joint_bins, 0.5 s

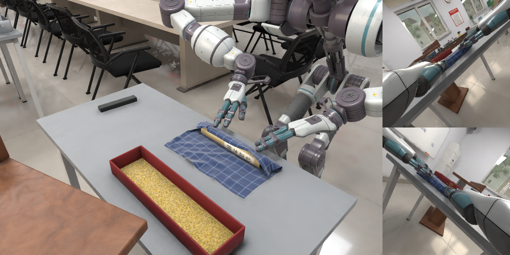R joints 127 47 -121 141 3 -69 100, 588 -34 758, 34 14 -93, 86 35 37, 35, tips 72 128 92, 38 177 120, 6 190 126. L joints -47 104 52 142 1 -44 87, 588 205 758, 34 -14 -93, -86 35 -37, 34, tips 72 -128 92, 37 -174 124, 6 -190 125. Torso joints 282. Base. Camera 1303 580 1363, -54 -64 -55, -76 65 -2

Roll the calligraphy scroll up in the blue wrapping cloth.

144 129 134 119 173 149 118 74 128 128 128 128 128 128 128 128 128 153 136 124 119 189 135 101 72 128 128 128 129 125 124 128 128 128 128 128 128 128
